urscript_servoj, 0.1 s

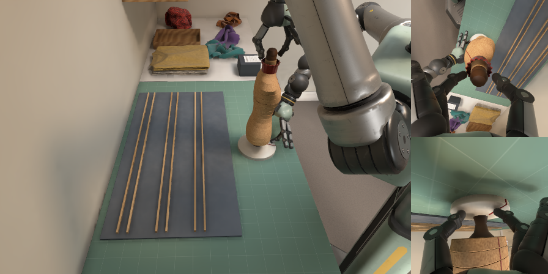R joints 87 63 -123 128 -25 -6 -28, 393 -120 833, 13 61 -78, -98 21 0, 52, tips 0 -35 145, 23 103 129, 0 34 146, -23 101 131. L joints 145 2 -105 96 -69 53 61, 406 -66 1200, -1 0 -100, 59 81 0, 46, tips 0 33 145, 23 -102 129, 0 -31 147, -23 -102 129. Torso joints 721. Base. Camera 85 694 1575, 45 -59 -67, -80 -60 0
servoj([1.5239, 1.1081, -2.1462, 2.2335, -0.4356, -0.1101, -0.4832]) # right
rq_move(150) # right
set_thumb([0.000, -0.035, 0.145]) # right
set_index([0.023, 0.103, 0.129]) # right
set_middle([0.000, 0.034, 0.146]) # right
set_ring([-0.023, 0.101, 0.131]) # right
servoj([2.5312, 0.0286, -1.8359, 1.6806, -1.2046, 0.9311, 1.0722]) # left
rq_move(161) # left
set_thumb([0.000, 0.033, 0.145]) # left
set_index([0.023, -0.102, 0.129]) # left
set_middle([0.000, -0.031, 0.147]) # left
set_ring([-0.023, -0.102, 0.129]) # left
set_torso([0.721])
set_base([0.000, 0.000, 0.0000])

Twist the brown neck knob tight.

servoj([1.5197, 1.1008, -2.1479, 2.2249, -0.4372, -0.1047, -0.4797]) # right
rq_move(154) # right
set_index([0.023, 0.103, 0.128]) # right
set_middle([0.000, 0.033, 0.146]) # right
set_ring([-0.023, 0.104, 0.129]) # right
servoj([2.5278, 0.0296, -1.8330, 1.6774, -1.2095, 0.9309, 1.5163]) # left
set_index([0.023, -0.102, 0.130]) # left
set_base([0.000, 0.000, -0.0001])
